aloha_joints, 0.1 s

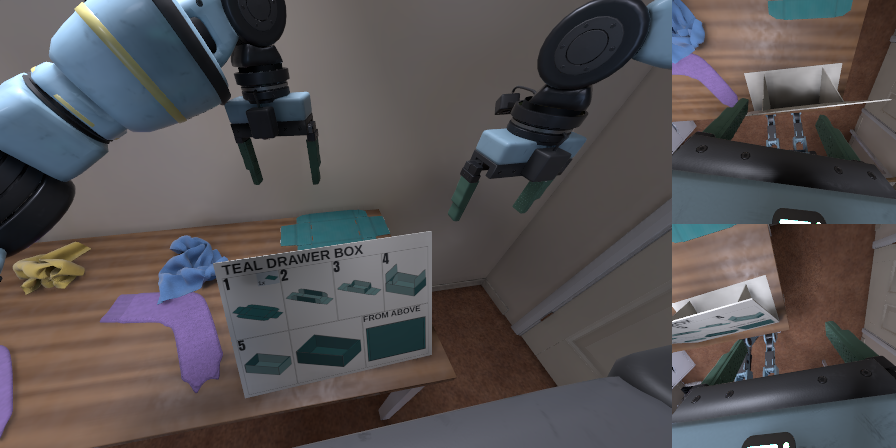R joints 1 134 31 114 128 -77 39, 413 -308 356, 0 0 -100, 0 -100 0, 110. L joints 124 7 -74 66 101 -110 47, 522 15 384, -9 -6 -99, -28 -96 8, 95. Torso joints 446. Base. Camera 173 -14 585, 72 -12 -68, -17 -99 0
[2.169, 0.124, -1.297, 1.147, 1.762, -1.916, 0.815, 0.86, 0.009, 2.331, 0.542, 1.986, 2.235, -1.339, 0.687, 1.00, 0.446, 0.000, 0.000, 0.000]

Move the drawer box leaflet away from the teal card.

[2.176, 0.121, -1.352, 1.126, 1.849, -1.874, 0.668, 0.82, 0.006, 2.332, 0.541, 1.985, 2.234, -1.336, 0.687, 1.00, 0.447, 0.000, 0.000, 0.000]
